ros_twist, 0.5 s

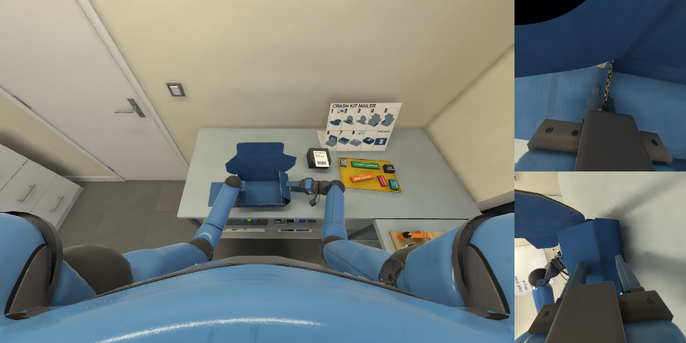R 513 -179 89, 29 82 -50, 0 -52 -85, 55. L 543 109 19, 38 1 -92, 2 -100 0, 6. Base. Head 0 58. Camera 95 0 907, 53 0 -85, 0 -100 0

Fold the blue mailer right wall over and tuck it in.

right_twist: {linear: {x: 0.000, y: 0.056, z: 0.002}, angular: {x: -0.21, y: 0.05, z: 0.08}}
right_gripper: {position: 0.055}
left_twist: {linear: {x: 0.000, y: 0.000, z: 0.000}, angular: {x: 0.00, y: 0.00, z: 0.00}}
left_gripper: {position: 0.000}
cmd_vel: {linear: {x: 0.000, y: 0.000}, angular: {z: 0.000}}
head: {pan: 0.00, tilt: 0.00}
